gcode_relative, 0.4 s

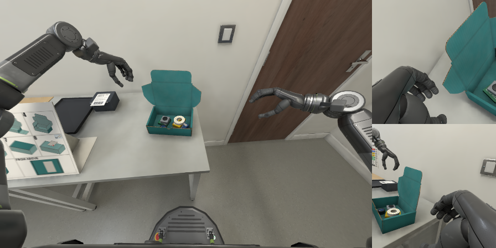R 473 -282 1054, 6 69 -72, 76 44 48, 53, tips 15 13 124, 21 81 126, 4 81 125, -12 81 122, -27 83 109. L 616 283 1086, -6 -16 -98, -86 51 -3, 38, tips 15 -20 124, 21 -73 125, 4 -73 125, -12 -73 121, -28 -75 109. Base. Camera 93 0 1381, 67 1 -75, 1 -100 0

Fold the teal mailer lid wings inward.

T1 G91 G1 X26.5 Y51.6 Z24.0 A-2.2 B1.4 C-2.6 S48.1
T1 M100 (thumb) 0.1 -1.1 0.0
T1 M100 (index) 0.0 -1.4 0.0
T1 M100 (middle) 0.0 -0.4 0.0
